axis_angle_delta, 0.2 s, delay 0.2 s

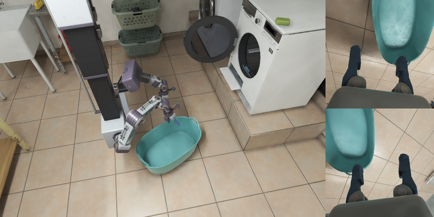R 410 -105 629, 26 -18 -95, 64 -71 31, 72. L 406 177 563, 0 0 -100, 0 -100 0, 72. Base. Camera 211 -994 1868, 9 64 -76, 98 -20 -5

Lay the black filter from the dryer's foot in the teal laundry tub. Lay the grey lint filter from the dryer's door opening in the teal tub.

right position: -0.6 0.6 1.3; rotation: -0.54 -0.06 0.84 10.4
left position: 0.0 0.0 0.0
